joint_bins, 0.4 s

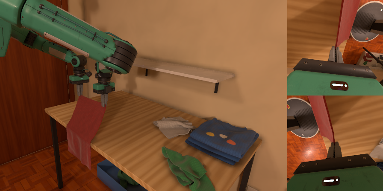R joints 60 32 -90 95 63 -77 -24, 533 -126 195, -2 0 -100, 100 -1 -2, 3. L joints 62 32 -94 95 65 -75 -23, 527 125 193, -3 1 -100, -100 1 3, 2. Torso joints 878. Base. Camera -45 -955 584, 70 64 -32, 69 -72 4

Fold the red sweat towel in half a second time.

124 121 127 109 123 137 119 0 123 121 127 110 123 136 122 1 128 128 128 128
